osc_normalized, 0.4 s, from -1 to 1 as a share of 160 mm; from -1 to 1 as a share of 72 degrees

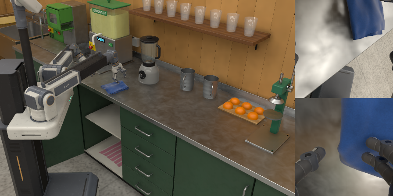R 481 468 973, 23 25 -94, -73 -60 -34, 53, tips 0 -35 145, 12 38 146, -12 33 146. L 252 542 992, 62 -35 -70, 19 -80 57, 126, tips 0 75 145, 12 -74 146, -12 -74 147. Camera 628 -1809 2073, 2 87 -49, 100 -2 1

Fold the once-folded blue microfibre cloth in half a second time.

[-0.232, -0.323, 0.077, -0.024, -0.002, 0.015, 0.20, 0.000, 0.000, 0.000, 0.000, -0.019, -0.001, 0.000, 0.000, 0.000, 0.000, 0.000, 0.000, 0.000, 0.000, 0.000, -1.00, 0.000, 0.000, 0.000, 0.000, 0.000, 0.000, 0.000, 0.000, 0.000]
